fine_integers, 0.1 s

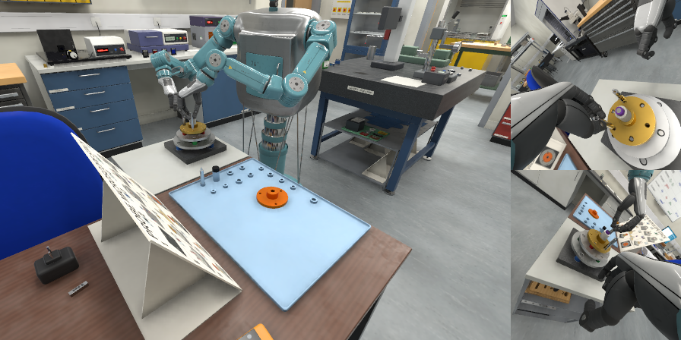R 461 -260 114, 0 1 -100, 53 85 0, 30, tips 16 16 107, 16 78 108, 6 44 74. L 548 -46 165, 0 1 -100, -74 67 1, 3, tips 15 -38 124, 24 -55 125, 7 -58 125. Base. Camera 1172 682 514, -70 -48 -53, -58 81 3
46135,-26029,11423,-8593,-30187,-74,2953,1578,1624,10689,1610,7788,10764,614,4366,7425,54844,-4579,16454,-12714,28710,113,288,1534,-3816,12418,2383,-5456,12496,689,-5752,12547,0,0,0

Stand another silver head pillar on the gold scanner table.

46133,-26026,11424,-8593,-30187,-74,2985,1572,1620,10686,1613,7783,10770,616,4368,7438,54795,-4451,16404,-12677,28626,-15,0,1461,-4675,12136,2314,-5219,12408,639,-5110,12243,0,-1,0
